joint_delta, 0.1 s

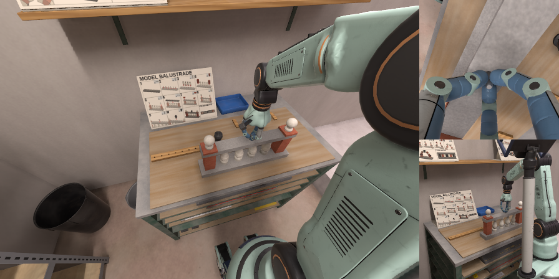R joints 10 4 111 2 57 -11, 393 -71 195, 0 0 -100, 100 1 0, 3, tips 0 -10 146, 9 5 147, -8 5 147. Torso joints 280. Base. Head -14 50. Camera 47 191 646, 62 -16 -77, -24 -97 0

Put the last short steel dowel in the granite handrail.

R500503504500493500497t500504498i492497496m506497497 B500500500 E500500
